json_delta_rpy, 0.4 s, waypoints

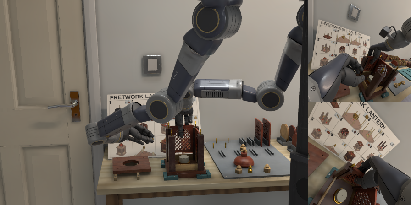R 522 5 130, -3 -3 -100, 87 -50 -1, 1, tips 15 34 125, 22 50 123, 6 50 123, -10 43 56, -22 41 51. L 501 167 145, -36 -79 -49, -83 51 -22, 11, tips 15 -34 124, 21 -60 126, 4 -60 125, -12 -60 122, -28 -62 109. Base. Camera -661 887 581, 82 -53 -21, -54 -84 -3

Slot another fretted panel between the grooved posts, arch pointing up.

{"right": {"position": {"x": 0.7, "y": 0.8, "z": -9.9}, "grip": 0.00, "thumb": {"thumb_x": 3.1, "thumb_y": 15.5, "thumb_z": -4.3}, "index": {"index_x": -1.2, "index_y": -6.0, "index_z": -2.8}, "middle": {"middle_x": -0.6, "middle_y": -4.8, "middle_z": -3.0}, "ring": {"ring_x": -0.4, "ring_y": -0.7, "ring_z": -0.3}, "little": {"little_x": 0.8, "little_y": -0.4, "little_z": 0.8}}, "left": {"position": {"x": 0.3, "y": -0.1, "z": -0.2}, "thumb": {"thumb_x": 0.1, "thumb_y": -0.1, "thumb_z": 0.0}, "index": {"index_x": 0.0, "index_y": 0.1, "index_z": 0.0}, "middle": {"middle_x": 0.0, "middle_y": 0.3, "middle_z": 0.5}, "ring": {"ring_x": 0.0, "ring_y": 0.1, "ring_z": 0.0}, "little": {"little_x": 0.1, "little_y": 0.0, "little_z": 0.0}}}
